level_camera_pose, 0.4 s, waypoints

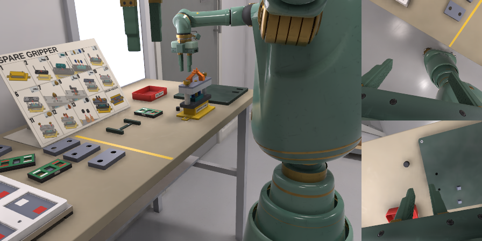R 8 315 1482, 0 100 -2, 86 -1 -51, 28. L -68 77 639, 0 100 0, 25 0 97, 110. Base. Camera 400, -1 35 94, 100 4 0
R502579620500600498586499449028 L483519410500600500525500597110 B500500500

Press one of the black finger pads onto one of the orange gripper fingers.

R501592634500600500586500449028
